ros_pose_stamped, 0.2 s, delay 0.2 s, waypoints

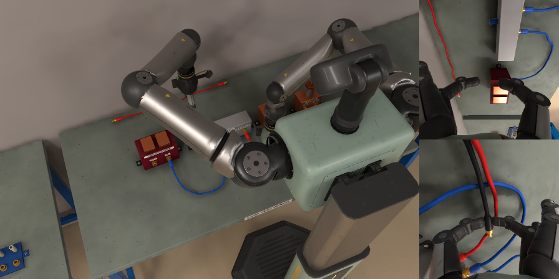R 332 22 29, -14 9 -99, -91 38 16, 10, tips 0 -16 129, 23 93 137, 0 11 131, -23 89 140. L 549 266 222, 0 3 -100, -100 6 0, 30, tips 0 25 129, 23 -103 129, 0 -23 131, -23 -103 129. Base. Camera -351 479 1372, 52 -16 -84, -36 -93 -4
right_pose: {position: {x: 0.3321, y: 0.0218, z: 0.0289}, orientation: {x: 0.552, y: -0.830, z: -0.075, w: 0.032}}
right_gripper: {position: 0.0096}
right_thumb: {thumb_x: 0.0000, thumb_y: -0.0163, thumb_z: 0.1290}
right_index: {index_x: 0.0230, index_y: 0.0928, index_z: 0.1366}
right_middle: {middle_x: 0.0000, middle_y: 0.0110, middle_z: 0.1307}
right_ring: {ring_x: -0.0230, ring_y: 0.0889, ring_z: 0.1397}
left_pose: {position: {x: 0.5489, y: 0.2658, z: 0.2221}, orientation: {x: -0.685, y: 0.729, z: 0.012, w: 0.011}}
left_gripper: {position: 0.0298}
left_thumb: {thumb_x: 0.0000, thumb_y: 0.0245, thumb_z: 0.1291}
left_index: {index_x: 0.0230, index_y: -0.1028, index_z: 0.1289}
left_middle: {middle_x: 0.0000, middle_y: -0.0230, middle_z: 0.1306}
left_ring: {ring_x: -0.0230, ring_y: -0.1027, ring_z: 0.1289}
base: {forward: 0.0000, left: 0.0000, turn_left: 0.000}

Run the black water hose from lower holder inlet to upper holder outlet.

right_pose: {position: {x: 0.3319, y: 0.0217, z: 0.0287}, orientation: {x: 0.552, y: -0.830, z: -0.072, w: 0.033}}
right_gripper: {position: 0.0130}
right_thumb: {thumb_x: 0.0000, thumb_y: -0.0183, thumb_z: 0.1292}
right_index: {index_x: 0.0230, index_y: 0.0910, index_z: 0.1380}
right_middle: {middle_x: 0.0000, middle_y: 0.0134, middle_z: 0.1311}
right_ring: {ring_x: -0.0230, ring_y: 0.0902, ring_z: 0.1384}
left_pose: {position: {x: 0.5493, y: 0.2656, z: 0.2224}, orientation: {x: -0.683, y: 0.730, z: 0.011, w: 0.012}}
left_gripper: {position: 0.0290}
left_thumb: {thumb_x: 0.0000, thumb_y: 0.0250, thumb_z: 0.1292}
left_index: {index_x: 0.0230, index_y: -0.1031, index_z: 0.1287}
left_middle: {middle_x: 0.0000, middle_y: -0.0231, middle_z: 0.1305}
left_ring: {ring_x: -0.0230, ring_y: -0.1023, ring_z: 0.1293}
base: {forward: -0.0002, left: 0.0000, turn_left: 0.000}
